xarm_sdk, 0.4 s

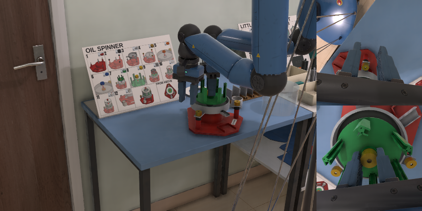R 384 -48 130, -1 -1 -100, -68 74 0, 29. L 337 172 183, 0 0 -100, 99 17 0, 32. Base. Camera -423 1219 749, 59 -69 -42, -76 -65 -1
right.set_servo_cartesian([383.8, -47.6, 129.9, 179.8, -0.9, -137.5])
right.set_gripper_position(260)
left.set_servo_cartesian([336.8, 172.2, 182.7, 179.9, -0.1, 99.9])
left.set_gripper_position(286)
base.move(0.0, 0.0, 0.0)

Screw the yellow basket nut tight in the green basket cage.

right.set_servo_cartesian([383.7, -47.4, 129.6, 179.8, -0.9, -189.3])
right.set_gripper_position(0)
left.set_servo_cartesian([336.9, 172.0, 182.7, 179.9, -0.2, 99.9])
base.move(0.2, 0.1, 0.0)
